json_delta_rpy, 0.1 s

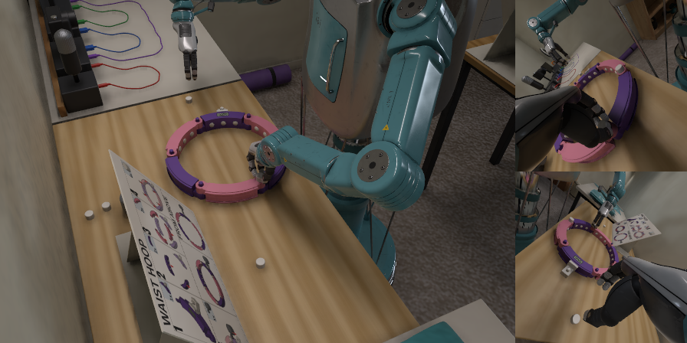R 411 -300 126, 0 -1 -100, 17 98 -1, 53, tips 15 13 125, 21 80 125, 4 81 126. L 314 116 53, 4 -3 -100, -16 99 -3, 12, tips 15 -33 123, 21 -59 124, 3 -61 124. Base. Camera 555 922 897, -20 -68 -70, -96 27 0

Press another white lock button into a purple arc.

{"left": {"position": {"x": 0.0, "y": 0.0, "z": 2.0}, "grip": 0.00}}
